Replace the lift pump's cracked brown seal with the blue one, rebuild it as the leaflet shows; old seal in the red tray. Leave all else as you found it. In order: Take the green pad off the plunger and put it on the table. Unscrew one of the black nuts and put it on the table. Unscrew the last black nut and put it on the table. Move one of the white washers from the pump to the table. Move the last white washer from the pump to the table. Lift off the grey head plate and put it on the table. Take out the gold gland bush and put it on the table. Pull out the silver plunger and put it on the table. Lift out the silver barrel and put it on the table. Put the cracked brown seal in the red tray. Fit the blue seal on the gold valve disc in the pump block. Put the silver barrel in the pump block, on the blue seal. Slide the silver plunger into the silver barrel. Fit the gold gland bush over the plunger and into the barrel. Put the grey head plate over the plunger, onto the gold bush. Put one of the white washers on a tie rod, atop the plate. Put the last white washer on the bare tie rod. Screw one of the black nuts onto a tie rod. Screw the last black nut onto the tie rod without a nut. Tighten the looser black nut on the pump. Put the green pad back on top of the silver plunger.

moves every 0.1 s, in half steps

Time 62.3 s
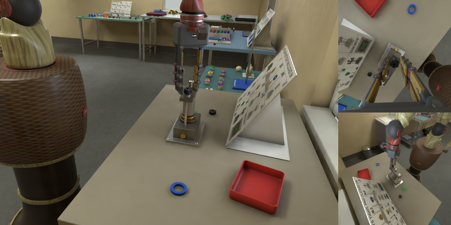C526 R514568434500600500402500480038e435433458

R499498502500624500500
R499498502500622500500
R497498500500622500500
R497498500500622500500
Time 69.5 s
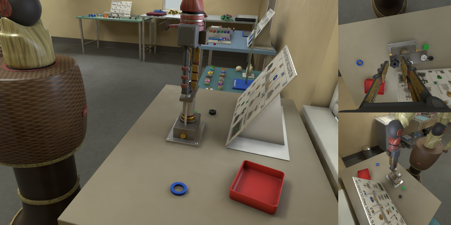C526 R515568434500600500545500589038e435433458

R497496500500622500500
R497496500500622500500
R496496502500622500500
R497496500500624500500
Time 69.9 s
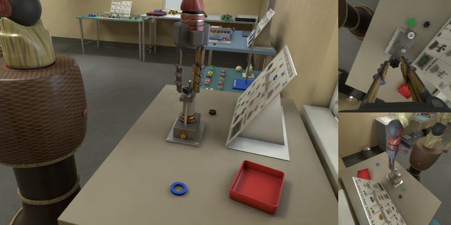C526 R515568434500600500598500521038e435433458

R497498500500624500500
R497498500500622500500
R499498502500616500500
R499496502498602499500
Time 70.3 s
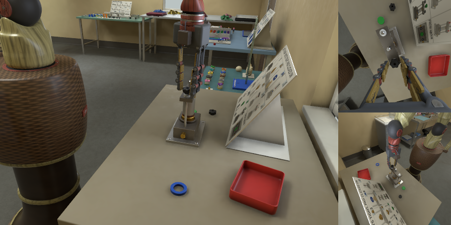C526 R515568434500600501578501437038e435434458

R498496503498578499481
R498496503501540498500
R499496502501512498500
hold
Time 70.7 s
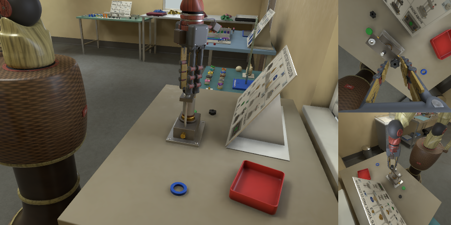C526 R515568434500600501551500414038e435433458

hold
hold
hold
hold
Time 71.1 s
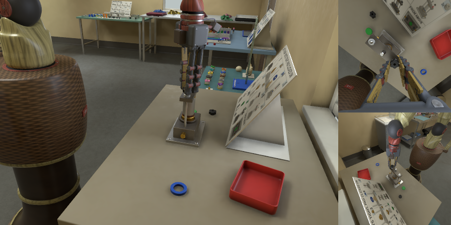C526 R515568434501600501551500414027e435433458

hold
hold
hold
hold
R496498502500450500500
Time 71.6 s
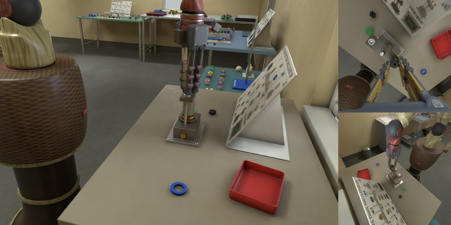C526 R515568434501600501551500414027e435433458

R496498502500400500500
R496496502500380500500
R496496502500378500500
R496496502500378500500
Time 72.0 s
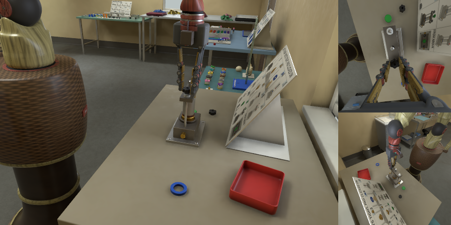C526 R515568434500600501597500476027e435433458

R496498502500378500500
R497498500500378500500
R499498502498376499500
R499498502498376499500
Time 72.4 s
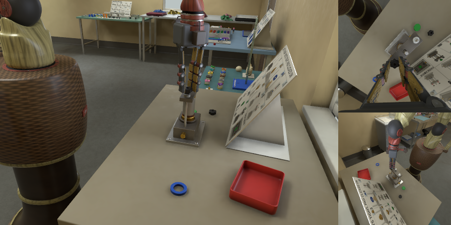C526 R515568434500600500579500561027e435433458

R499498502500376500500
R499498502500378500500
R499496502500378500500
R499498502500378500500
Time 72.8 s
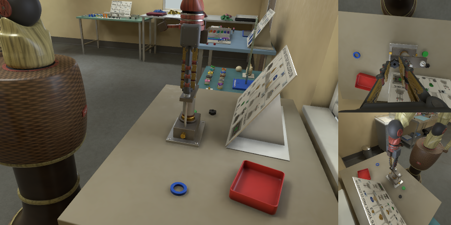C526 R515568435499600500502500600027e435433458

R499498502501376498500
R500498503501376498500
R500498503500378500500
R500498503500378500500
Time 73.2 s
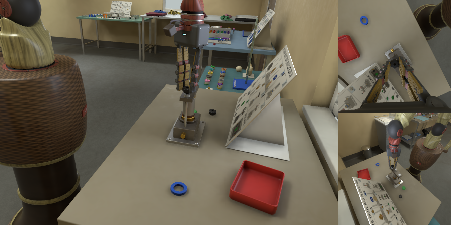C526 R514568434500600500423500564027e435434458

R499498502501376498500
R498498503501376498500
R498498503500378500500
R498498503500378500500
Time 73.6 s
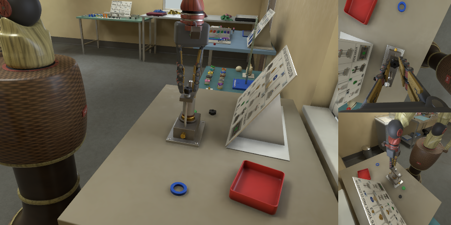C526 R514567434500600500402500480027e435433458

R498498503500380500500
R498498503500392500500
R498498503500412500514
R498498503500448500511
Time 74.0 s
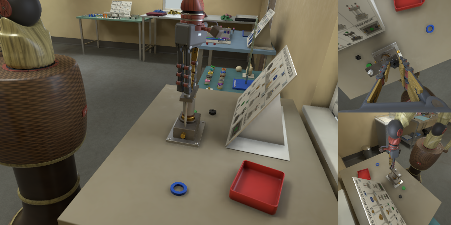C526 R514567434500600500444500417027e435433458

hold
hold
hold
hold
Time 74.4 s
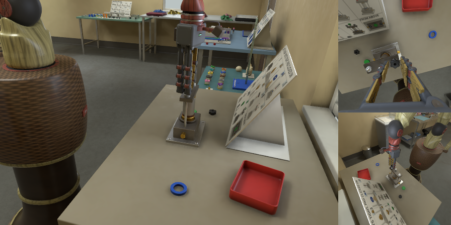C526 R514568434500600500451500413038e435434458

R497496500500508500500
R497496500500550500500
R497496500500596500500
R497496500500618500500
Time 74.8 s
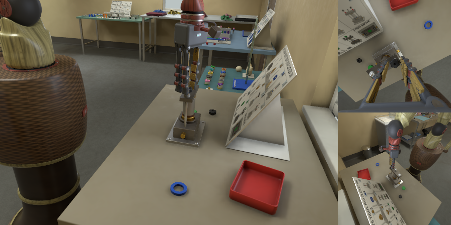C526 R514568434500600500424500435038e435433458

R497496500500622500500
R497496500500622500500
R497496500500622500500
R497498500500622500500
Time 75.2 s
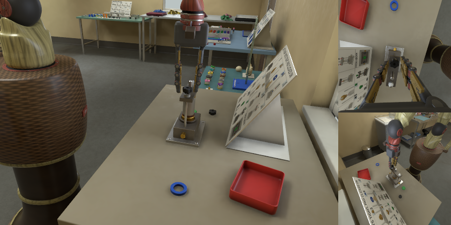C526 R514567435500600500402500518038e435433458

R499498502500624500500
R499498502500624500500
R499496502500622500500
R497496500500622500500
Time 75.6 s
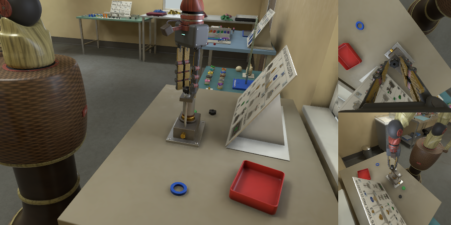C526 R515568435500600500453500588038e435433458

R497496500500622500500
R497496500500622500500
R499496502500622500500
R499496502500624500500
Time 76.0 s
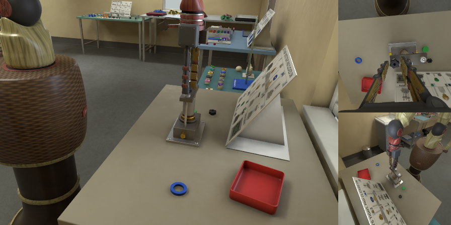C526 R515568435500600500539500592038e435433458

R497496500500624500500
R497498500500622500500
R497498500500622500500
R499498502500622500500
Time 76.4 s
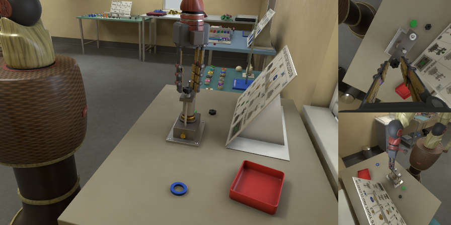C526 R515568434500600500596500527038e435433458

R499496502500622500500
R499496502500622500500
R497496500500620500500
R497496500500608500500
